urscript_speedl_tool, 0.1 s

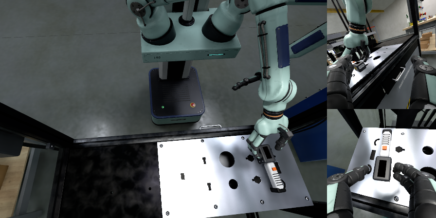R 452 658 122, 26 80 -54, -96 16 -22, 67, tips 0 -45 177, 15 44 178, -15 44 178. L 442 631 367, -65 2 -76, -72 29 63, 152, tips 0 92 177, 15 -91 178, -15 -91 178. Camera 724, 2 91 42, 100 -2 0

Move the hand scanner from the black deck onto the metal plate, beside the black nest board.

speedl(in_tool([-0.010, -0.035, -0.200, -0.03, -0.06, -0.01]), a=5) # right
rq_move(122) # right
set_thumb([0.000, 0.000, 0.000]) # right
set_index([0.000, 0.000, 0.000]) # right
set_middle([0.000, 0.000, 0.000]) # right
speedl(in_tool([0.000, 0.000, 0.000, 0.00, 0.00, 0.00]), a=5) # left
rq_move(0) # left
set_thumb([0.000, 0.000, 0.000]) # left
set_index([0.000, 0.000, 0.000]) # left
set_middle([0.000, 0.000, 0.000]) # left
